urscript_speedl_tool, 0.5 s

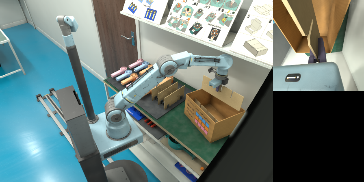R 442 829 1004, 0 100 1, 81 0 58, 2. Base. Camera 1085, -4 63 78, 100 7 0

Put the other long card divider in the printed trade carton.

speedl(in_tool([0.001, 0.010, 0.131, 0.00, -0.01, 0.33]), a=5)
rq_move(255)
set_base([0.000, 0.000, 0.000])
